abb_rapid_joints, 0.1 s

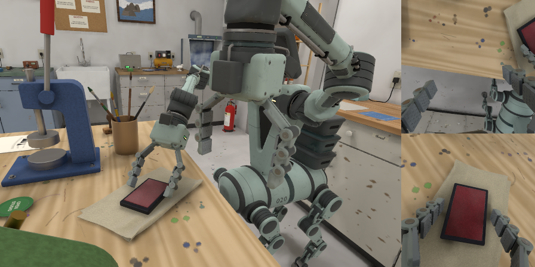R joints 104 -17 -103 50 -88 45 -151, 685 324 25, 50 49 -71, 70 -71 0, 88. L joints 128 46 -117 38 -75 111 -169, 594 531 170, 0 0 -100, 37 -93 0, 116. Torso joints 229. Camera 767 791 338, -38 -86 -36, -92 39 4
T_ROB_R: MoveAbsJ [104.4,-16.8,-103.2,50.1,-88.3,44.6,-150.9], vmax, fine, tool0;
T_ROB_R: g_MoveTo 88.0;
T_ROB_L: MoveAbsJ [127.9,45.7,-117.1,38.2,-74.9,110.7,-169.2], vmax, fine, tool0;
T_ROB_L: g_MoveTo 115.8;
Set_torso [229.3];

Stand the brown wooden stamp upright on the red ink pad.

T_ROB_R: MoveAbsJ [106.8,-15.6,-101.9,51.5,-87.4,46.6,-150.5], vmax, fine, tool0;
